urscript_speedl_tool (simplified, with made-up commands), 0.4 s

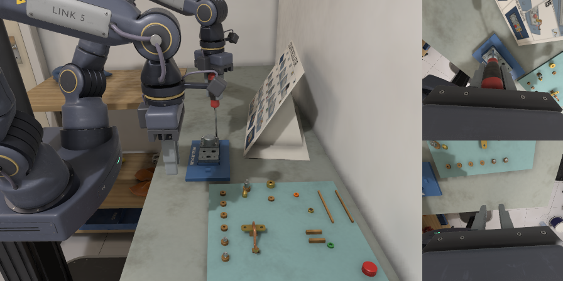R -81 303 487, 0 100 0, -1 0 -100, 24. L -2 316 878, 0 100 0, 67 0 -75, 30. Base. Camera 1350, -2 47 88, 100 4 0

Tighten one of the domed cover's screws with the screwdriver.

right: speedl(in_tool([0.000, 0.000, 0.000, 0.00, 0.00, 0.00]), a=5)
right: rq_move(199)
left: speedl(in_tool([0.004, -0.002, 0.000, 0.00, 0.00, 2.15]), a=5)
left: rq_move(252)
set_base([0.000, 0.000, 0.000])
